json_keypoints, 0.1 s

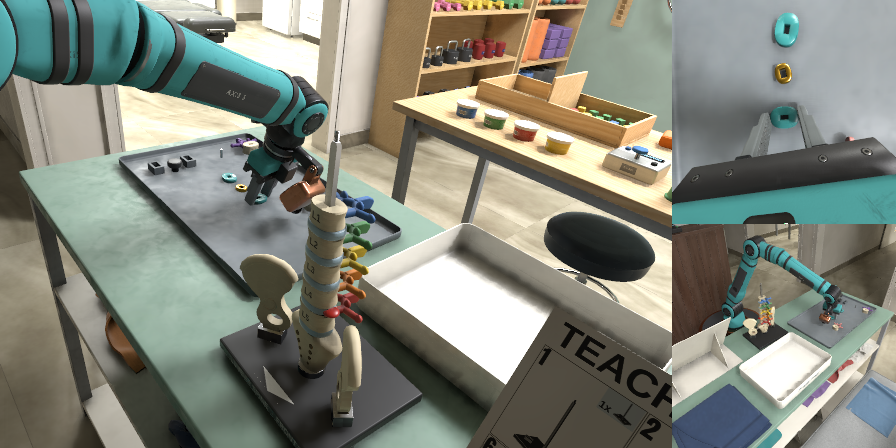R 795 332 781, -12 37 -92, 95 30 -1, 37. Camera 337 -446 1268, 56 65 -52, 79 -60 10
{"arm": {"points": [810.1, 288.1, 891.4, 768.1, 323.3, 780.8, 822.8, 340.6, 780.5]}}

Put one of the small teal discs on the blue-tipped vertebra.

{"arm": {"points": [809.6, 286.0, 891.8, 772.4, 322.7, 781.2, 817.6, 337.0, 780.9]}}
